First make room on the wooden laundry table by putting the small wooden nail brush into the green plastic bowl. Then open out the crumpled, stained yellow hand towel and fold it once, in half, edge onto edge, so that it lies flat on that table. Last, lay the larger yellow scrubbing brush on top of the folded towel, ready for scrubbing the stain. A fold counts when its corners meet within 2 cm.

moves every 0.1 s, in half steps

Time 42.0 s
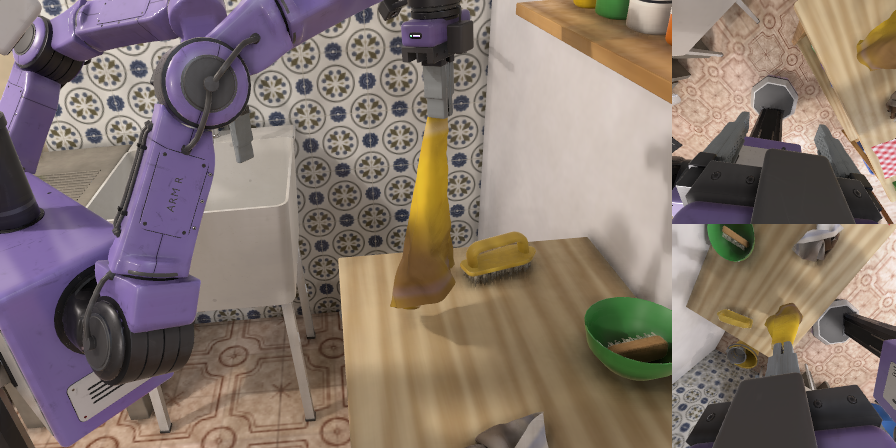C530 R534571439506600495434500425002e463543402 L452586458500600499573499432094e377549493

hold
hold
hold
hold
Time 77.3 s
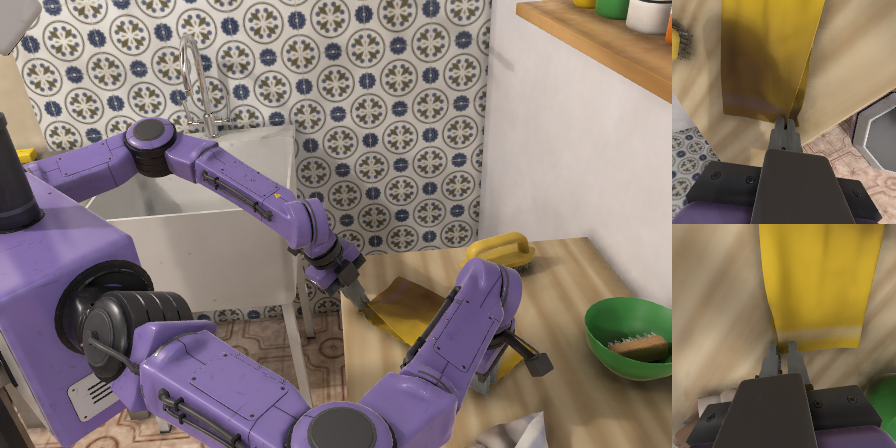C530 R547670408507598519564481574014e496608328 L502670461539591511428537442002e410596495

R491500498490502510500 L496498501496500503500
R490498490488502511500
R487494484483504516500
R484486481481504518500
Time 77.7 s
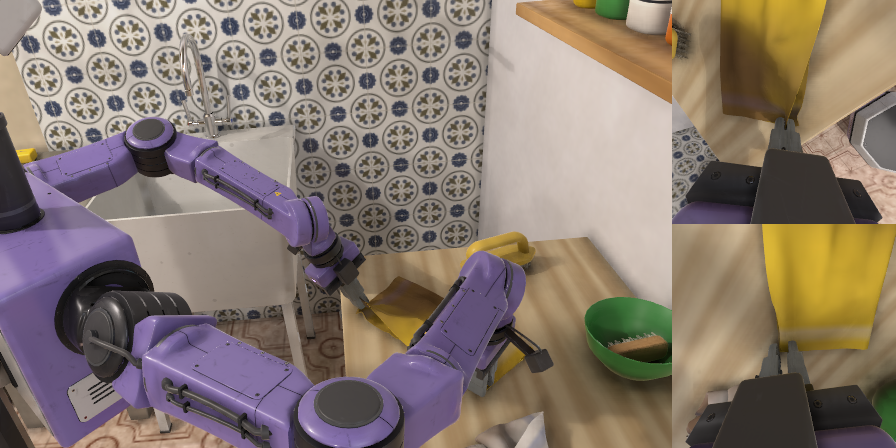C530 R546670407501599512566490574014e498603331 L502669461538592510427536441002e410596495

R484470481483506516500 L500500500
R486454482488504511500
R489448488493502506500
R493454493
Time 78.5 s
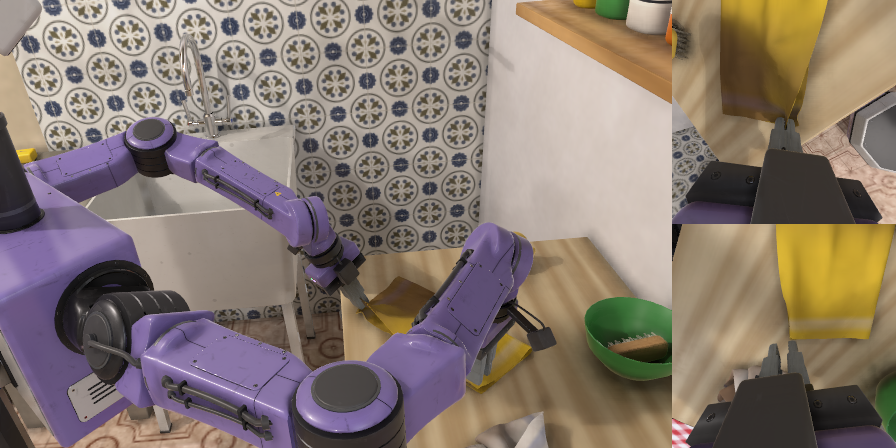C530 R544661404495600505568500573014e498599332 L502669461538592510427536441002e410596495

hold
hold
R502488510498496498540 L500500500500500500514
R506474521497490495540 L500498500500500500512
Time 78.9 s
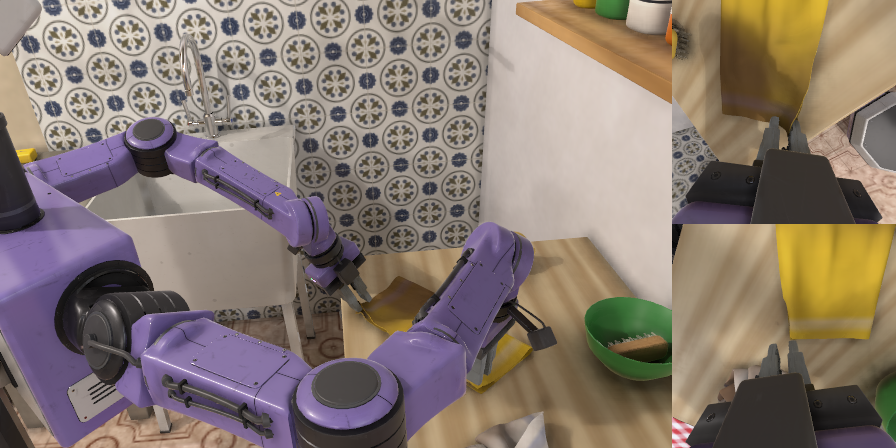C530 R544660404495600505568500574031e498599332 L502669461538592510427536441016e410596495

R513448542494480489540
R518430560491472486516 L498498498496500501500
R522422577488464482500 L491500494491502504500
R525428591490460480500 L483500489482502510500e489518518
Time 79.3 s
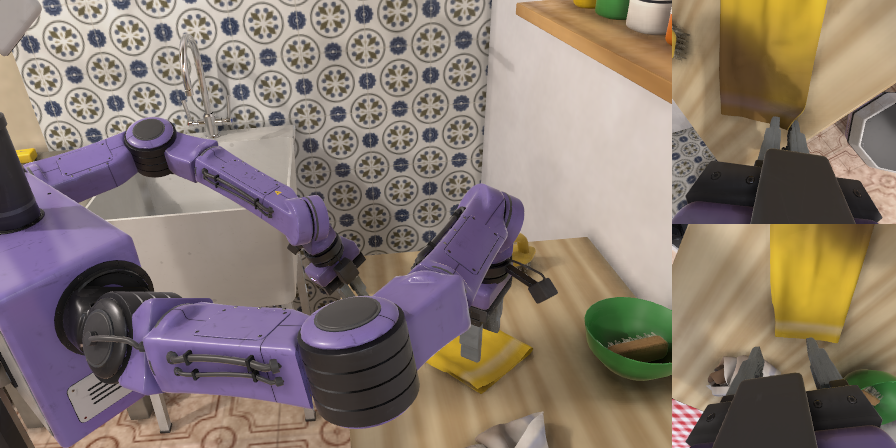C530 R547650413502600499556500583062e501588340 L502669460537593507427534441014e410597495

R531446604491456477500 L476494484474504513500
R537464611493456477500e517452601 L472484481471504516500
R542478614495456476500e517470603 L474466483474504513500
R544486616497456476500 L480452484482502510500
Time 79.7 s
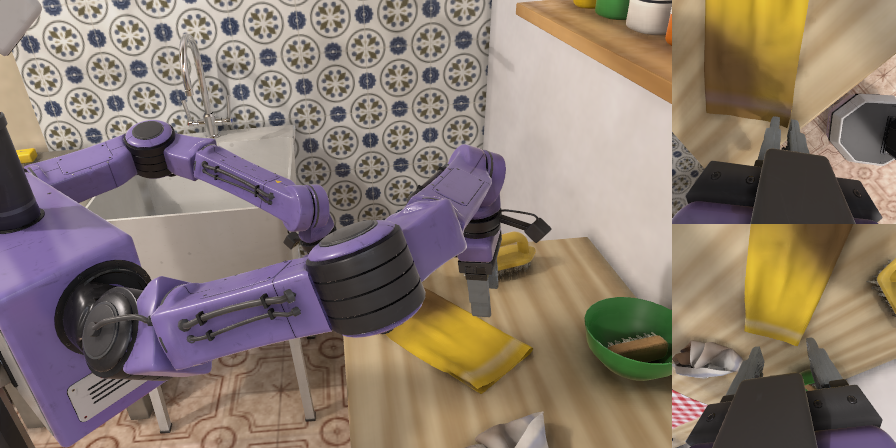C530 R551645428512599497538498592062e504578356 L498667458531595495424521439014e408599499

R544490616497454476500 L486446491
R543492618497454476500 L491452494
R543492618497454476500 L494466499498500502500
R543490618499454476500
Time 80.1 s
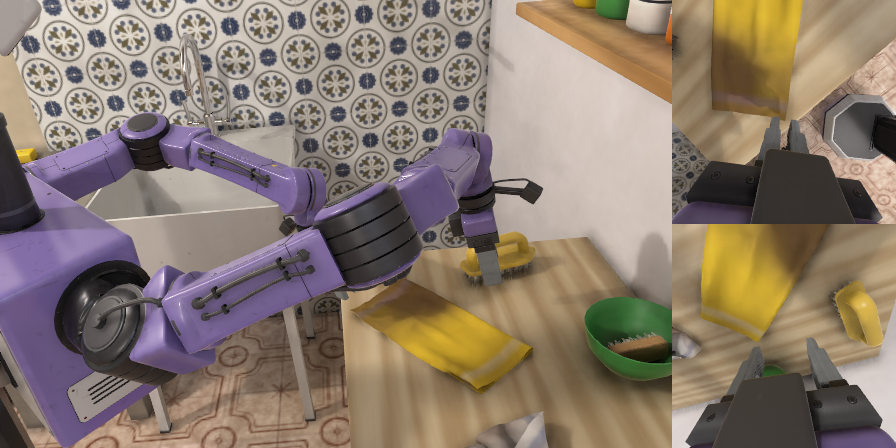C530 R559643448526597499511498599062e505576373 L496659457528595491423517438014e406595500

R543488618499456476500
R542488616499456476500e498522588
R542494616499456474500e495530587
R544502614501456475500
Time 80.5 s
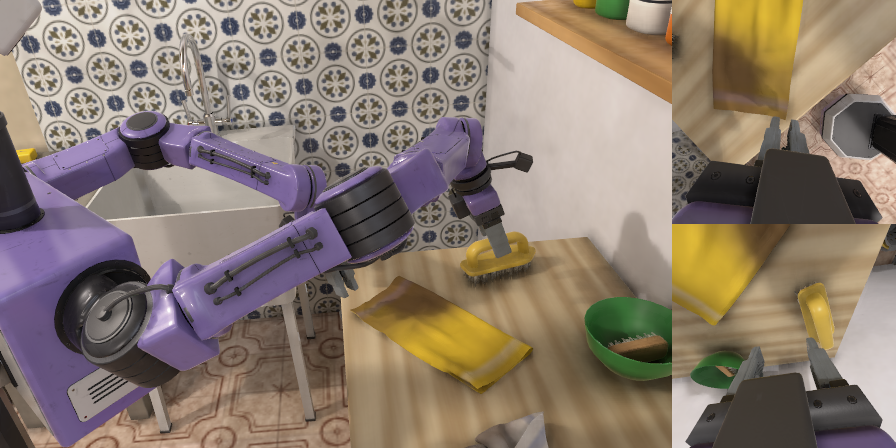C530 R565642466537593506487499599062e505579388 L496659457528596491423516438014e406595500

R542518608503456475500
R541528600504458479500
R533532579504466481500
R524526558505474487500
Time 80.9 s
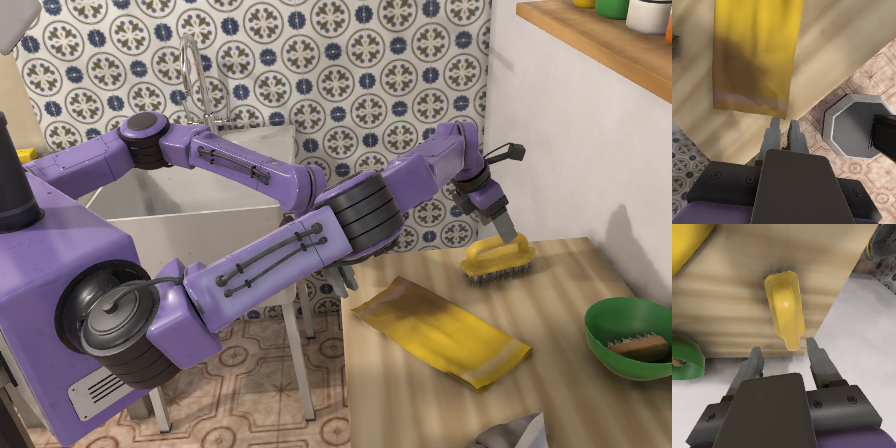C530 R570646481544589515466500594062e503586400 L496659457528596491423516438014e406595500

R515516532
R509508514503492495500
R505502503
hold
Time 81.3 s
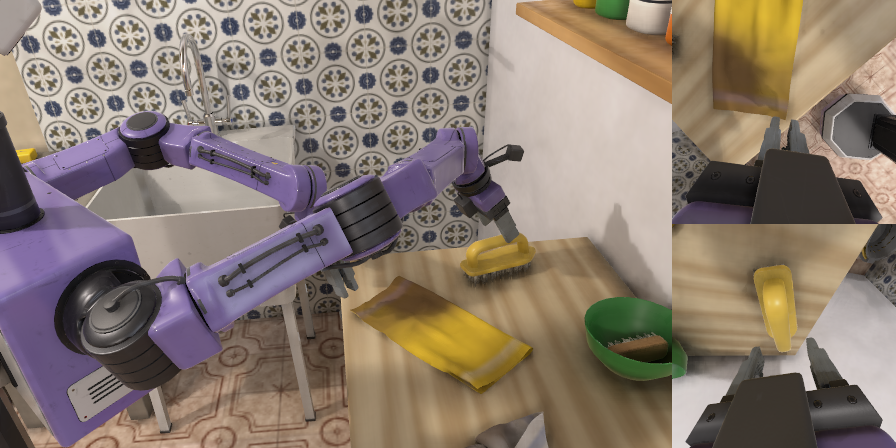C530 R572648484545587519462500592062e503589402 L496659457528596491423516438014e406595500

hold
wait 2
R500508500 L492494502498500498500
R500518500 L483486506496498499500
R498538502 L466472513491496498500e465492540
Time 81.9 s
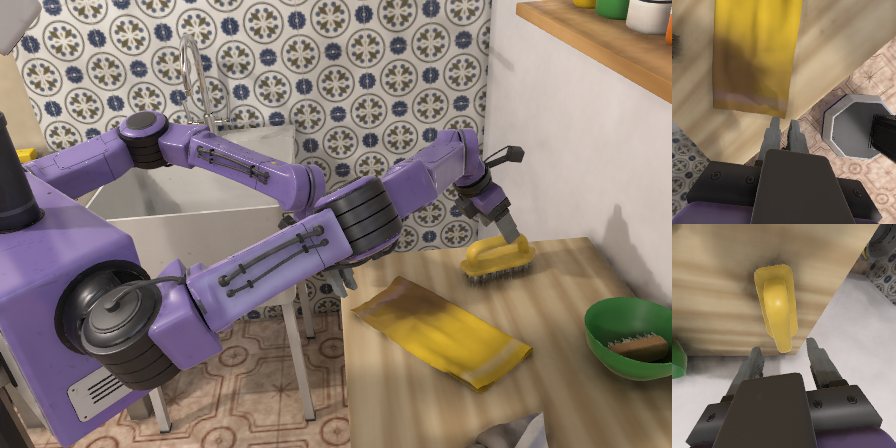C530 R572649484546587519462500592062e503589402 L495658457528595490423516438014e405594501

R496550503 L451462518487494497500
R496554503 L438454525483492495500
R496550503 L432450526482490493500
R498536500 L433452524483492495500
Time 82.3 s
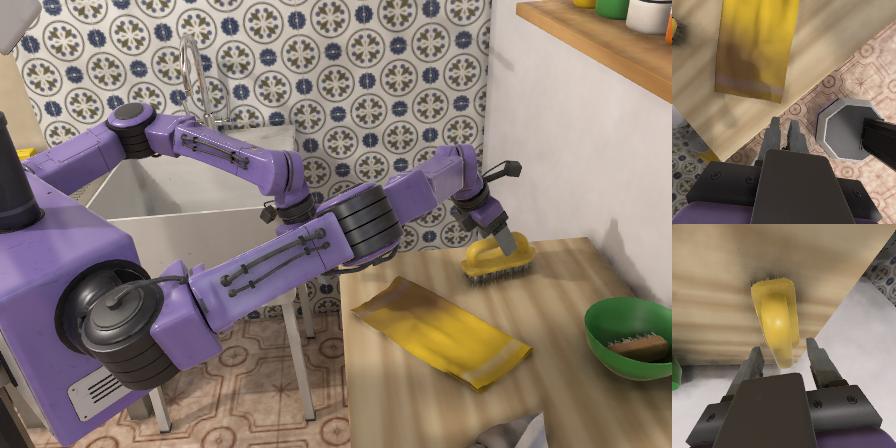C530 R571656484545587519462500592062e503592403 L487652460531594484426513434014e397592510

L441456520485492495500
L456466515487496497500e450494535
L471478510e466502523
R500502500
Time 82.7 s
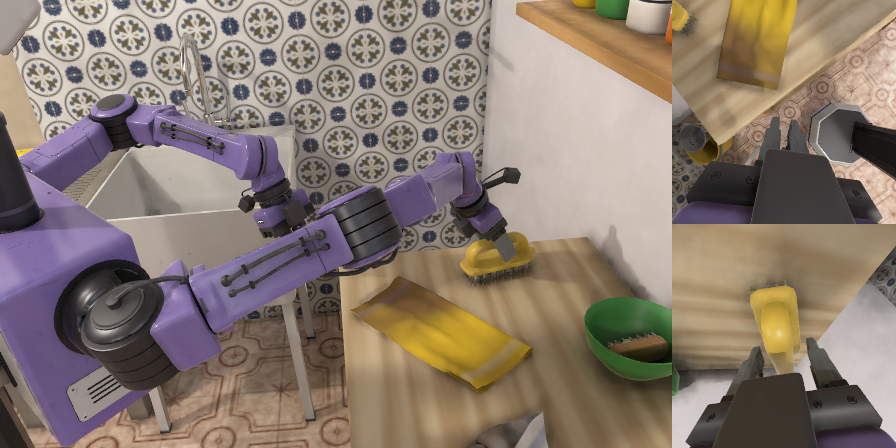C530 R571659484546587519462500592062e503593404 L479646463535591478429510430014e387590517

L494496501498498500500
hold
R500500500500500500460
R500498500500500500460
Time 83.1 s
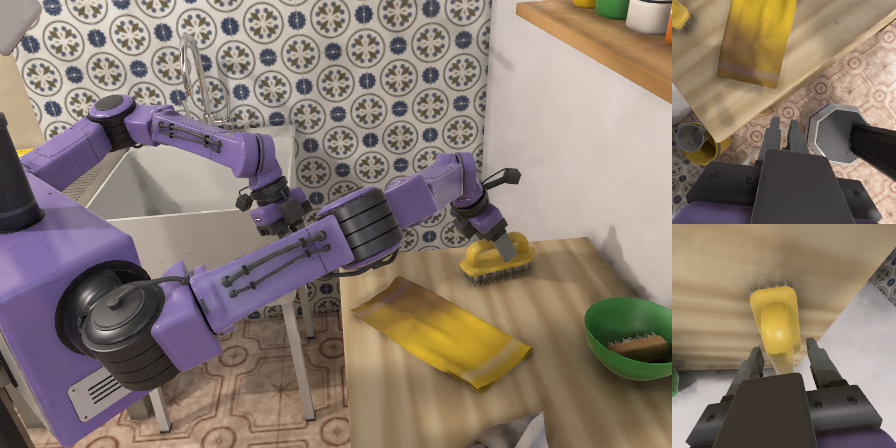C530 R571659484546587519462500592061e503593404 L479646463535591478430510430014e387590517

R500498500500500500460 L498500500
R500498500500500500470
R500496498
R500484498
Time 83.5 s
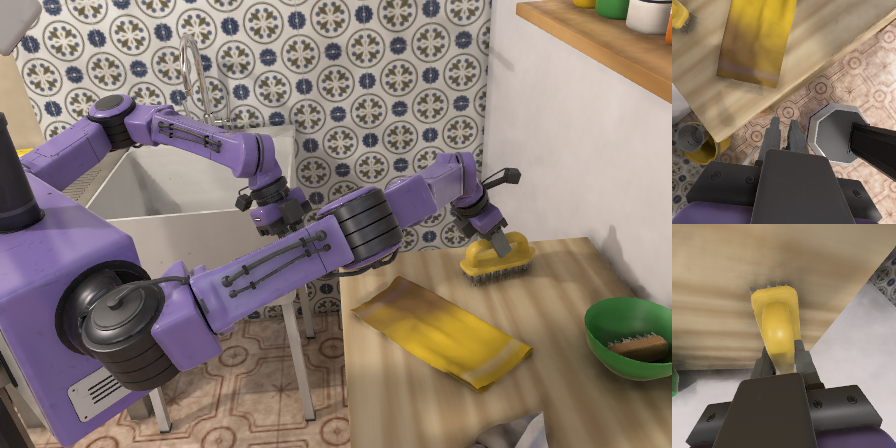C530 R572659484546587519462500592030e503593404 L479646464535591478430510430014e387590517

R497470495500504500500
R491456487500510500500
R483448479500518500500e501464477
R472450465500528500500
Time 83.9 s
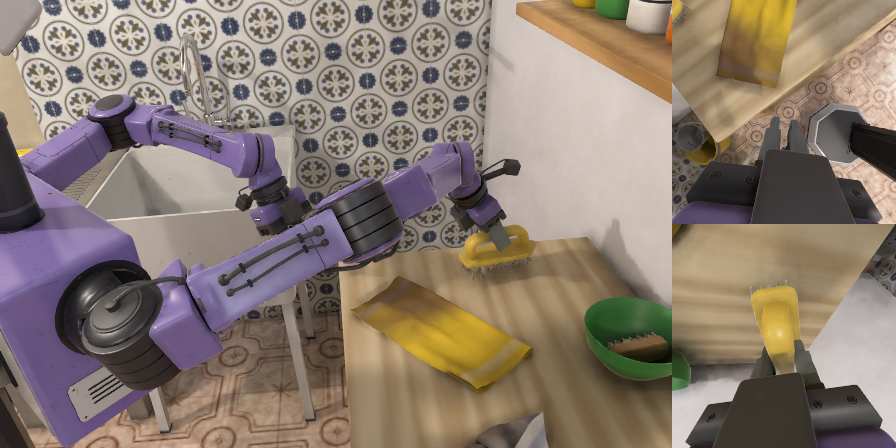C530 R571654483546587517465500594030e503589402 L479646464534591478430510430014e386590517

R464458452500536500500
R458468445500542500500
R458476445500544500500
R462482455498538500500
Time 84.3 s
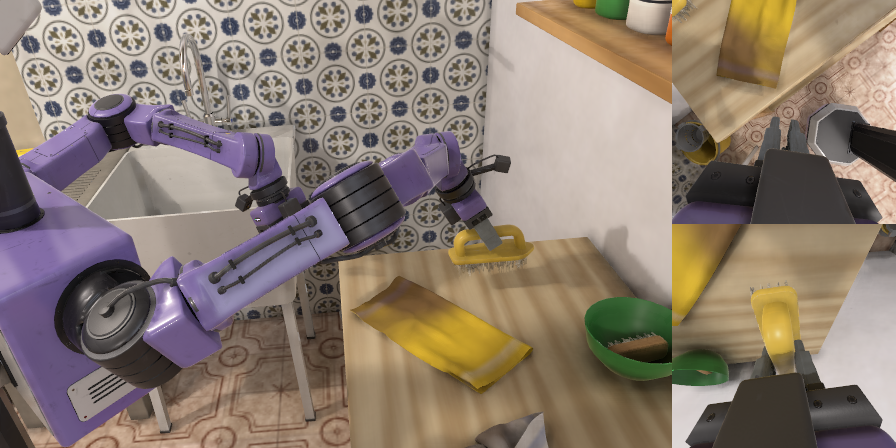C530 R564648474549587507487499599030e503581397 L479646464534591478429510430014e387590517

R470488465498530500500
R481492479
hold
hold
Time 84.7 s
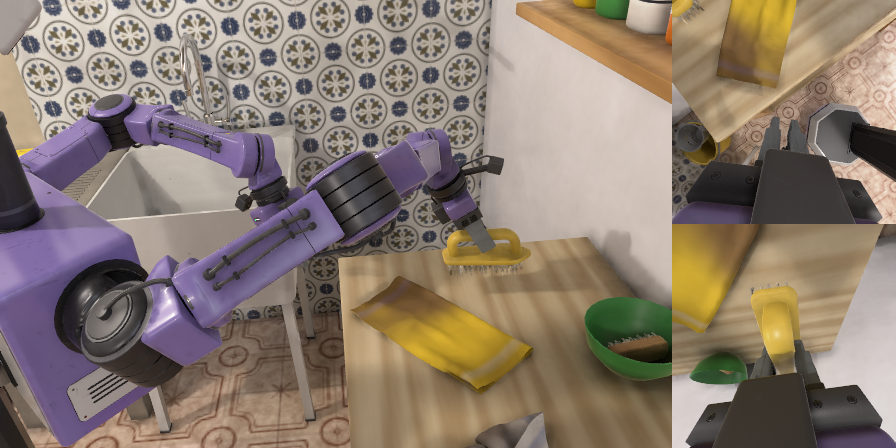C530 R561647471549587501497500600030e502578395 L479646464535591478430510430014e387590517

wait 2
R493500495500506500500
R485500489500512500500
R477500476500522500500
R468500466500532500500e494482491
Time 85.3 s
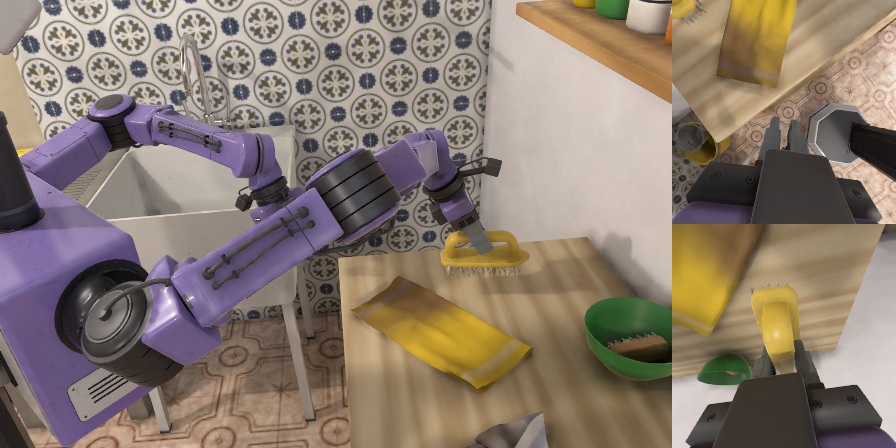C530 R560647470549587499503500600030e502577395 L479646464534591478430510430014e387590517

R460498455500540500500e492478491
R455500450500546500500e490476492
R452500446500548500500
R452502446498550500500
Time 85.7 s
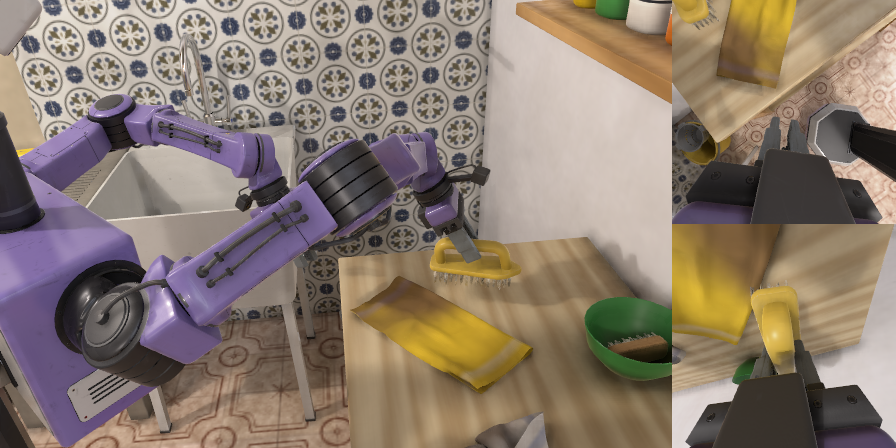C530 R554647463548587488525499597030e500573394 L479646464534591478429510430014e387590517

R452502446498550500500
R452502446498550500500
R452500446498550500500
R452498446500550500500e485476497
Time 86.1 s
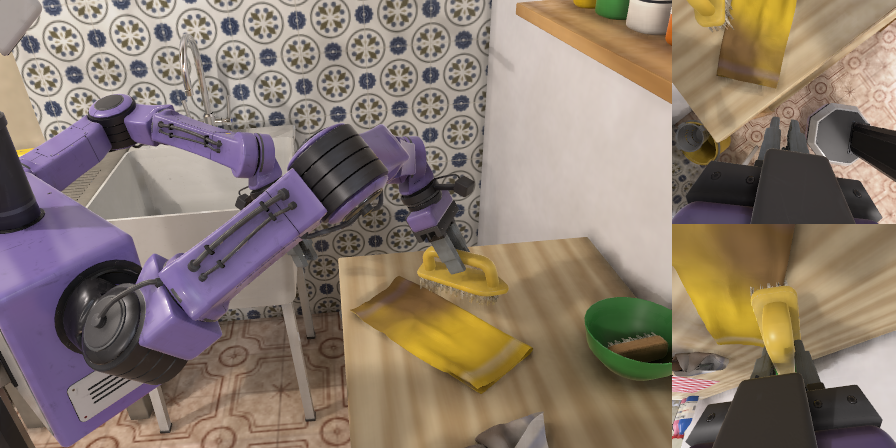C530 R547647455543587476549500587030e498568394 L479646464534591478430510430014e387590517

R451502449500548500500e487478497
R453510448500546500500e489482496
R456524454498538500500e493488497
R463538457498530500500
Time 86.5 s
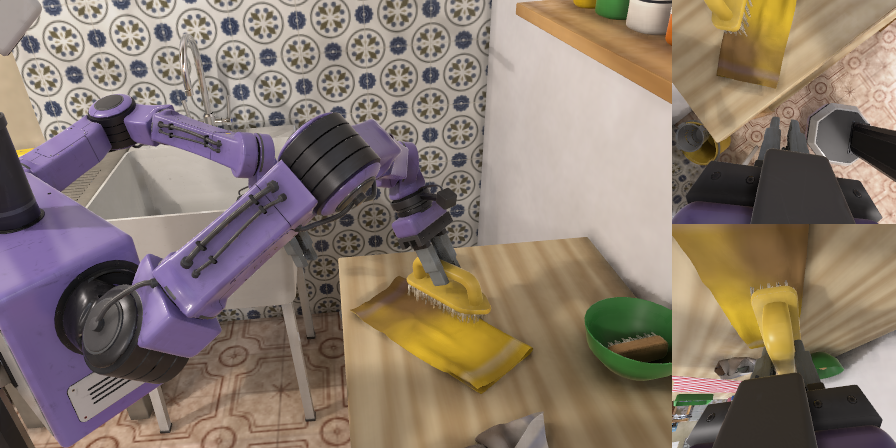C530 R540649447536587466569499573030e496565393 L479646464535591478429510430014e387590517

R471548467
R481552477
R489544488 L500500500
R495530495
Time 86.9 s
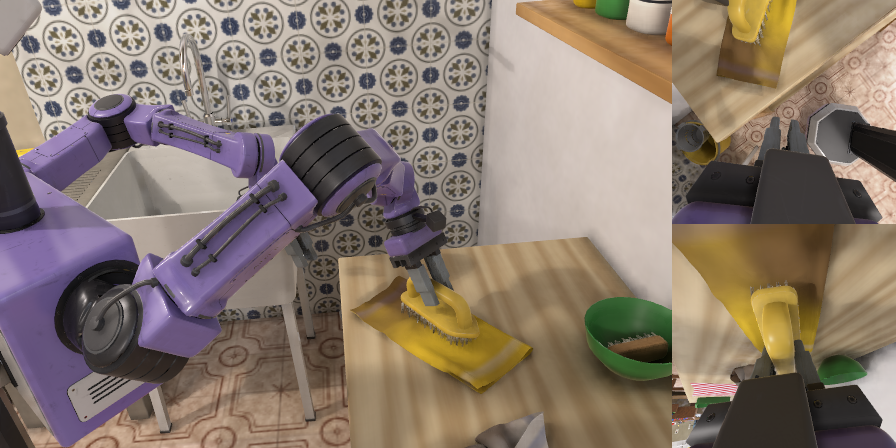C530 R536656443534587463574500567030e496566393 L479646464535591478430510430014e387590517

R498516498
hold
hold
hold
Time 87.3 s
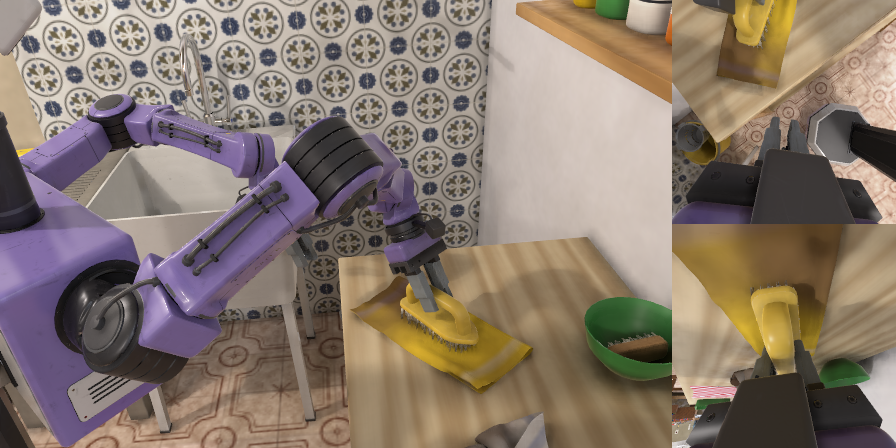C530 R536658442534587463574500567030e497567394 L479646464535591478430510430014e387590517

R500500500500500500532
hold
hold
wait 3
R500496500
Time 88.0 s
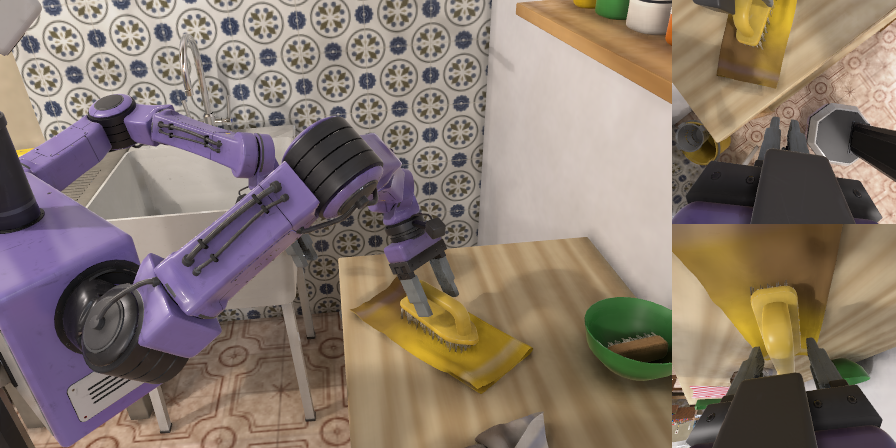C530 R536658442533587463574500567062e497567394 L479646464535591478430510430014e387590517

R498484500
R496464499
R494436493502500502500
R496414480503500504500e488464451
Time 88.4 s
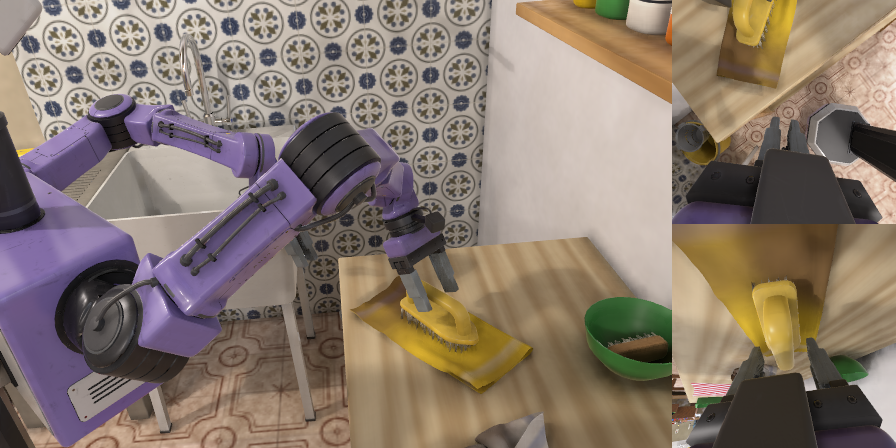C530 R536654442533587463574500567062e496565392 L479646464534591478430510430014e387590517

R501406455508502509500e493464414
R506410427513502512500e498472380
R512420400518502517500
R514430379522500520500
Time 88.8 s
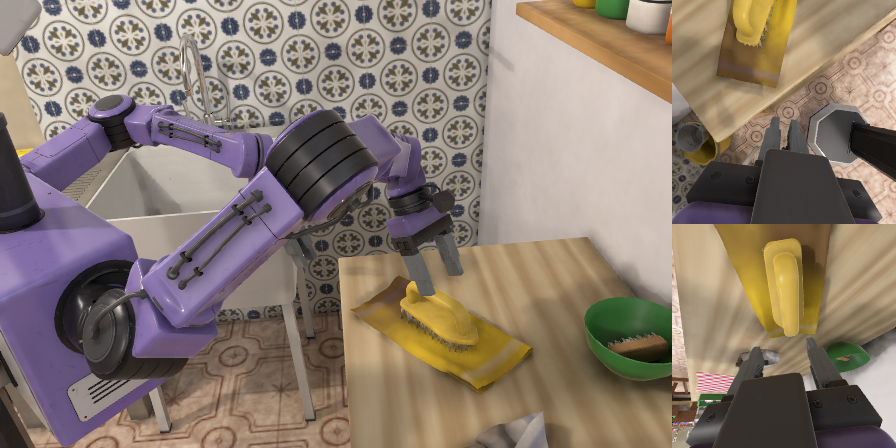C530 R536640434529590468574499567062e495560376 L479646464535591478429510430014e387590517

R516438370523500524500
R514444369523500524500e490546320
R512454379521500522500e492568342
R509462394519500521500e510622357
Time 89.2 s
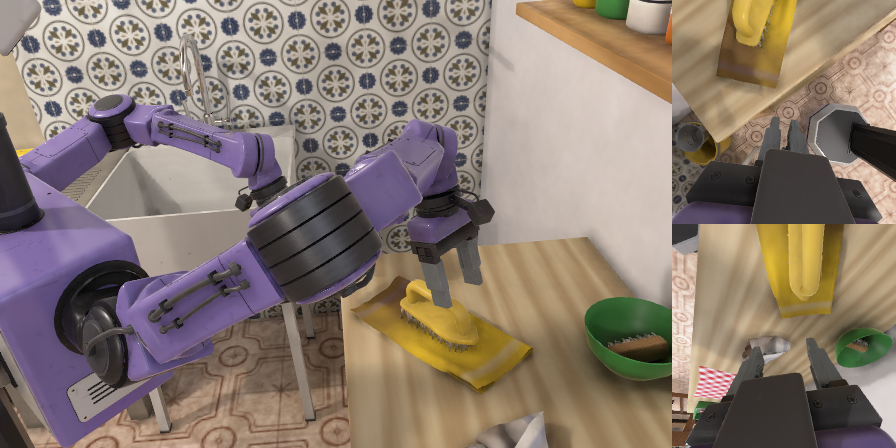C530 R539630414518597481574499567062e494565348 L479646463535591478429510430014e387590517

R510470408516500517500e519652386
R509474425513500514500e522654418
R511480443508500509500e512616449
R507488464
